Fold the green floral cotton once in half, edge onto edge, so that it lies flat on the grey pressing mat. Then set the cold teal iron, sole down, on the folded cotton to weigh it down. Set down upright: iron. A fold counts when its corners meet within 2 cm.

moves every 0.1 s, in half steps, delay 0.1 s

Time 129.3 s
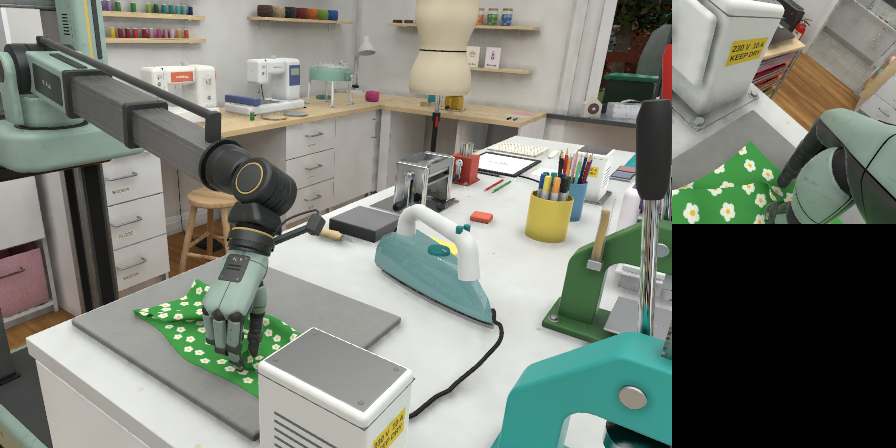C520 R467603403507600497462500407007t515531625i515562626m506544574r490540566e453549448

Rt500505500i501494500
Rt500505500i501494500
Rt500505500i501494500
Rt500505500i501495499
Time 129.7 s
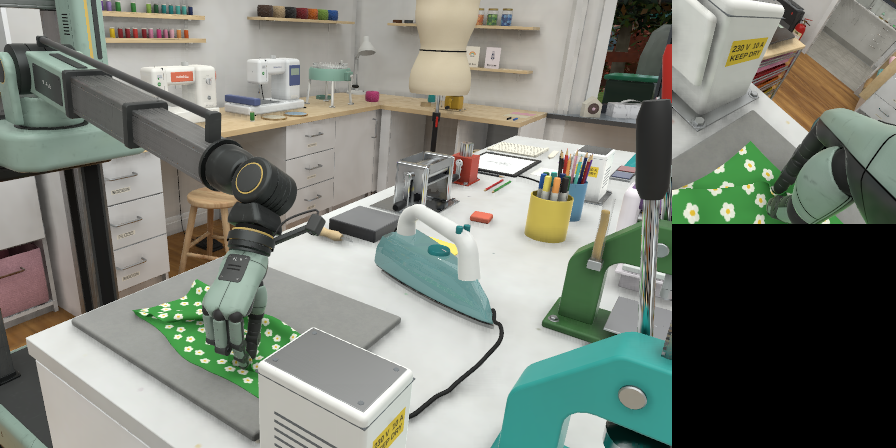C520 R467603403507600497462500407000t515536625i516556626m506544574r490540566e453549448

Rt500505500i501494499
Rt499506500i500494498
Rt500507499
Rt500508499
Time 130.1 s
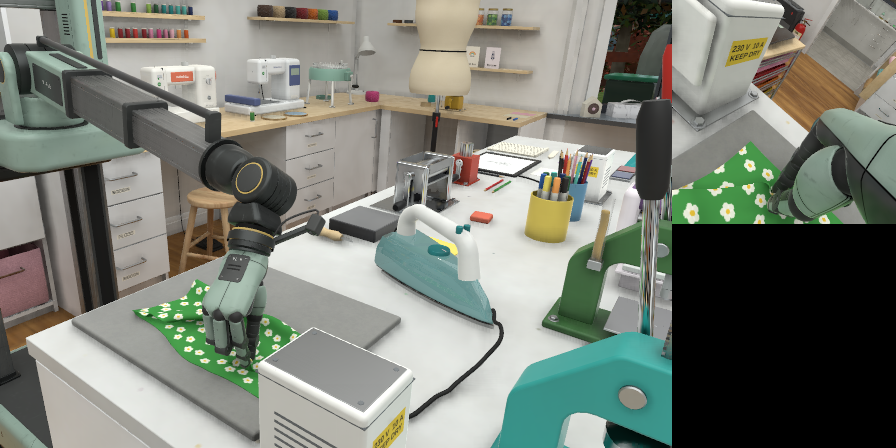C520 R467603403507600497462500407000t515539626i517553626m506544574r490540566e453549448

Rt501507498r500500499
Rt501511496i502490497m500500497r500500497
Rt501512495i502488496
Rm500500497r500500497
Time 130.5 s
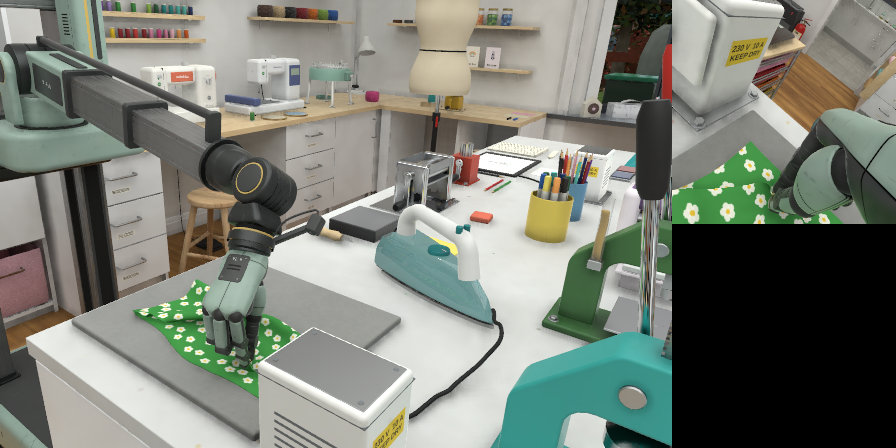C520 R467603403507600497462500407000t514540625i517553626m506544573r490540565e453549448

Rm500500497r500500497
Rm500500497
Rm500500497r500500497
Rm500500497r500501497
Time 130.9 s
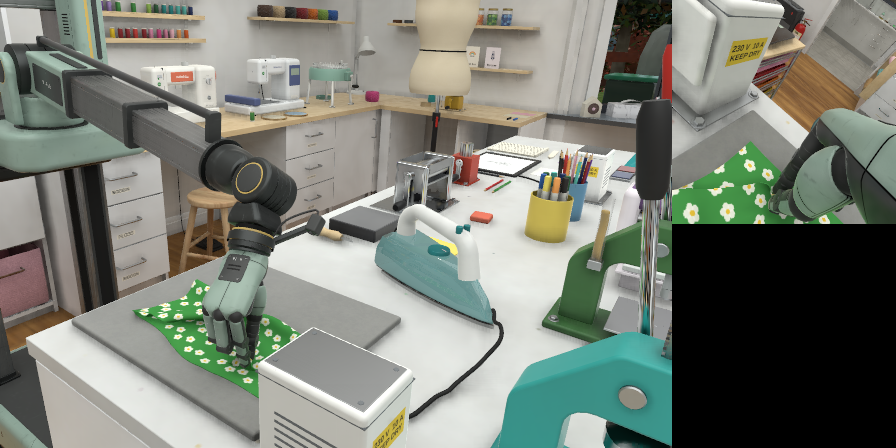C520 R467603403507600497462500407000t514539625i516552626m506544569r490540561e453549448

Rm500500497
Rm500500497r500501497
Rm500500497
Rr500501498
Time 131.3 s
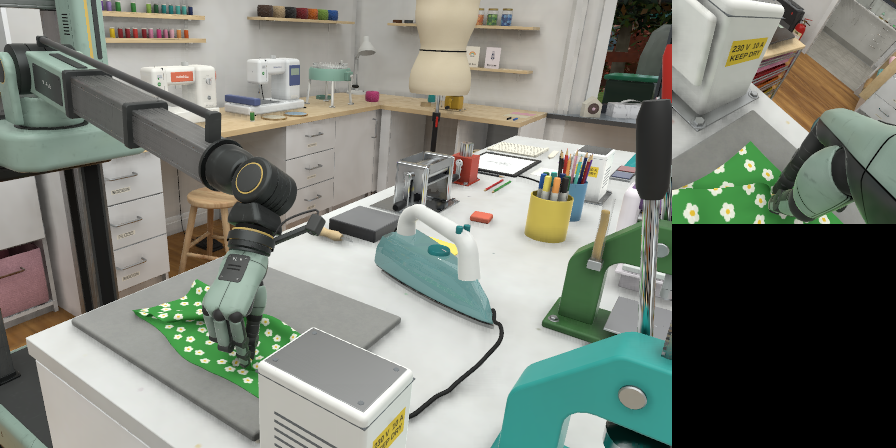C520 R467603403507600497462500407000t514539625i516552626m506544565r490541558e453549448

Rm500501498
Rr500501499
Rr500501499
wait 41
R507492496500492500500
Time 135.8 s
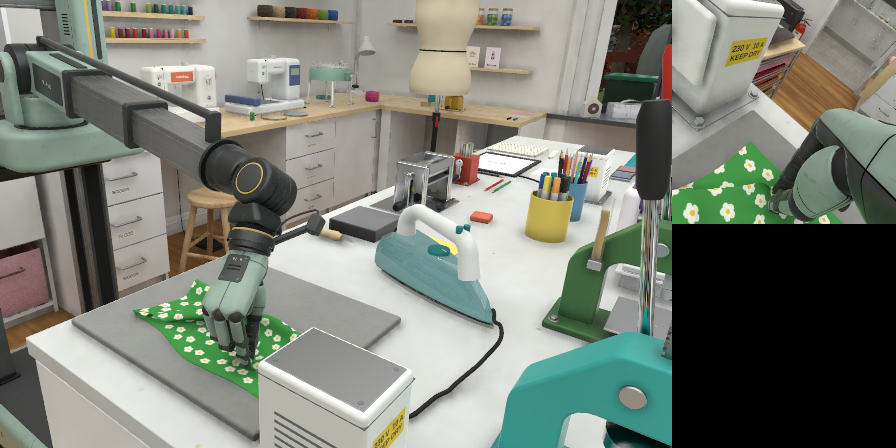C520 R467603403507600497462500407000t514539625i516552626m506545563r490543556e453549448

R514484491500484497500
R522484482500476497500
R529490475498472496500
R530498471498472496500
